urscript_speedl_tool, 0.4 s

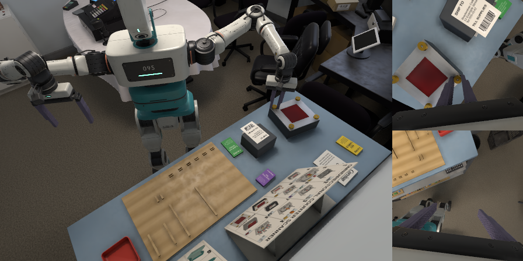R -522 624 574, 0 100 0, -100 0 -8, 128. L 334 837 810, 0 100 0, -96 0 27, 22. Base. Camera 930, -6 78 62, 100 7 0

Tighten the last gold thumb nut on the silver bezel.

speedl(in_tool([0.000, 0.000, 0.000, 0.00, 0.00, 0.00]), a=5) # right
rq_move(0) # right
speedl(in_tool([0.000, 0.000, 0.002, 0.00, 0.00, 1.73]), a=5) # left
rq_move(228) # left
set_base([0.000, 0.000, 0.000])
